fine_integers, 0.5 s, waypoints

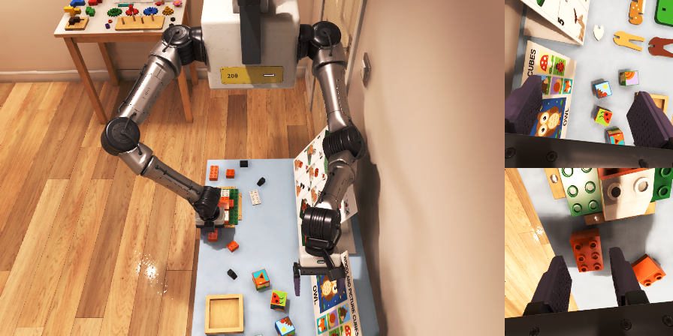R 466 -147 47, 0 0 -100, 0 100 0, 44. L 793 162 306, 57 0 -82, 0 -100 0, 94. Base. Camera 1211 20 1285, -64 -2 -77, 0 100 -2
46624,-14735,4671,-71,-31393,63,4433,79347,16177,30595,30008,-40,9295,9400,0,0,0

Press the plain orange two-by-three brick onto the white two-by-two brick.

46533,-14749,3786,-285,-31414,56,4433,79367,16170,30639,30003,-42,9303,9400,23,1,0
